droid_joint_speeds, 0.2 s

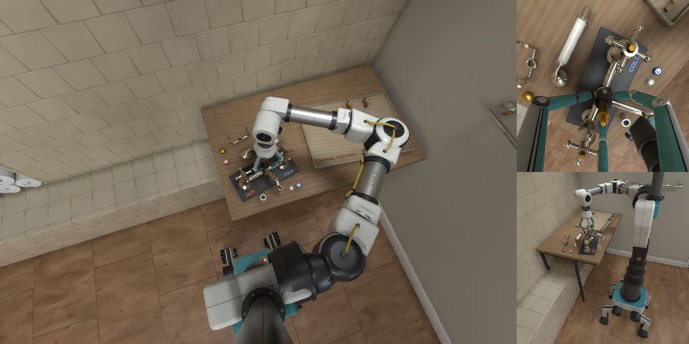R joints 89 52 -89 112 -93 89 55, 452 -164 885, 0 0 -100, -100 -9 0, 46, tips 0 -30 199, 26 15 199, -25 15 199. Torso joints 316. Base. Camera 85 -25 1815, 34 -10 -93, -30 -95 0

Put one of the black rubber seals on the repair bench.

[-0.01, 0.00, 0.00, 0.00, -0.01, 0.00, 0.00, 0.73, 0.000, 0.000, 0.000, 0.000, 0.000, 0.000, 0.000, 0.000, 0.000, 0.000, 0.000, 0.000, 0.00]
